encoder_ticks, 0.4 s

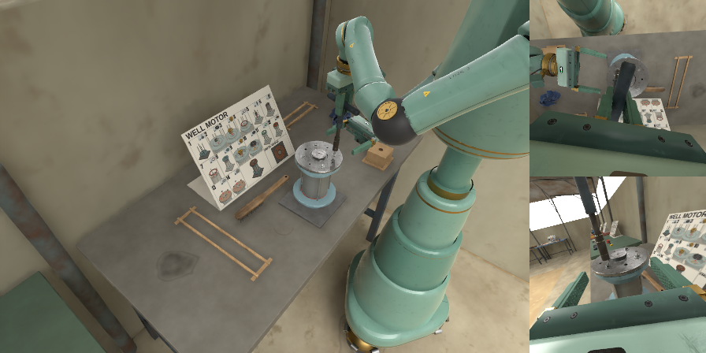R joints -6 11 -30 63 -40 48 -165, 346 -47 235, 67 74 -3, 74 -67 0, 110. L joints 48 11 -69 97 97 -131 79, 364 10 393, 0 1 -100, 67 74 0, 17. Torso joints 669. Base. Camera 374 871 952, 18 -69 -70, -97 -24 -1
1984,2175,1712,2760,1597,2597,168,110,2599,2173,1268,3154,3157,557,2947,17,669,0,0,2048

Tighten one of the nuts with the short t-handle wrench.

1984,2175,1712,2759,1597,2597,167,110,2587,2172,1269,3146,3133,571,2930,0,669,0,0,2048
